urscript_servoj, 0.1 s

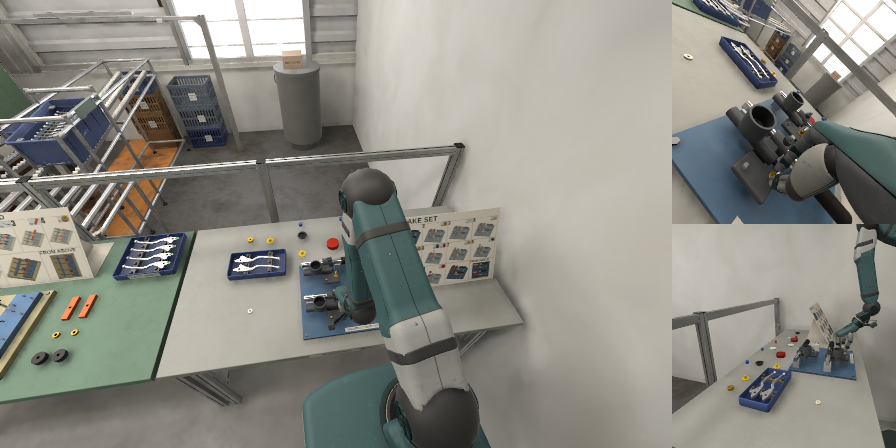R joints -7 56 138 -51 0, 423 57 85, 0 0 -100, 99 11 0, 0, tips 15 36 124, 17 56 126, 7 44 68. Torso joints 852. Base. Head -11 47. Camera 18 158 954, 67 -13 -73, -19 -98 0
servoj([-0.1136, 0.9709, 2.4104, -0.8870, 0.0053])
rq_move(255)
set_thumb([0.015, 0.036, 0.124])
set_index([0.017, 0.056, 0.126])
set_middle([0.007, 0.044, 0.068])
set_torso([0.852])
set_base([0.000, 0.000, 0.0000])
set_head([-0.1928, 0.8170])

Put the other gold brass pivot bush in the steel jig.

servoj([-0.1151, 0.9908, 2.3987, -0.8953, 0.0064])
set_thumb([0.016, 0.043, 0.123])
set_index([0.017, 0.051, 0.124])
set_base([0.000, 0.000, 0.0005])
